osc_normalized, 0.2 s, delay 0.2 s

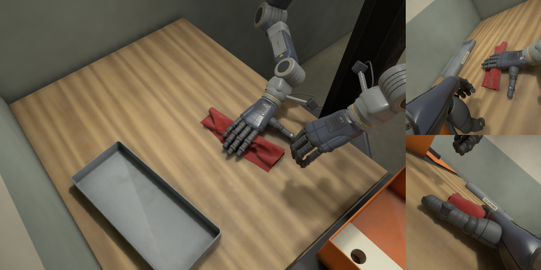R 529 45 778, 40 7 -91, 89 19 40, 96, tips 123 19 41, 26 143 96, 4 154 102, -18 145 97, -40 123 85. L 491 211 921, 0 0 -100, -87 50 0, 62, tips 15 -9 124, 21 -85 126, 4 -85 125, -13 -86 121, -28 -88 109. Base. Camera 927 405 1574, -32 -49 -81, -80 60 -5

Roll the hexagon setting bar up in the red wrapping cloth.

[0.068, 0.013, 0.015, 0.000, 0.000, 0.000, -1.00, 0.000, 0.000, 0.000, 0.000, 0.000, 0.000, 0.000, 0.000, 0.000, 0.000, 0.000, 0.000, 0.000, 0.000, 0.000, 0.000, 0.000, 0.000, 0.000, 0.000, 0.000, -0.28, 0.000, 0.000, 0.000, 0.000, 0.000, 0.000, 0.000, 0.000, 0.000, 0.000, 0.000, 0.000, 0.000, 0.000, 0.000, 0.000, 0.000, 0.000]
